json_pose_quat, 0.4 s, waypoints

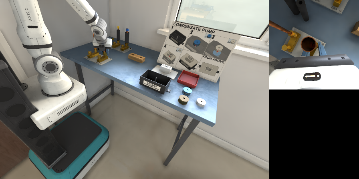R 413 -32 852, 42 28 -86, 55 -84 0, 26. Camera -177 -624 1222, 67 36 -64, 54 -84 9
{"arm": {"position": [0.413, -0.032, 0.852], "rotation": [0.077, -0.924, -0.276, -0.253], "gripper": 0.026}}

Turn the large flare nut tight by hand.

{"arm": {"rotation": [0.078, -0.925, -0.275, -0.253], "gripper": 0.022}}
